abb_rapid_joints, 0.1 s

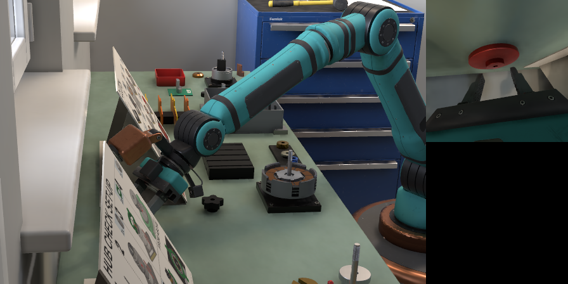R joints -45 33 79 -1 17 1, 808 754 44, 55 55 -63, -71 71 0, 56. Base. Camera 531 2014 676, 8 -94 -34, -99 -10 3
MoveAbsJ [-45.3,32.7,79.4,-0.6,16.8,0.6], vmax, fine, tool0;
g_MoveTo 56.0;
Set_base [0.0,0.0,0.0];

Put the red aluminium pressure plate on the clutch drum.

MoveAbsJ [-45.3,33.5,79.7,-0.8,15.5,0.8], vmax, fine, tool0;
Set_base [-0.1,-0.2,0.0];
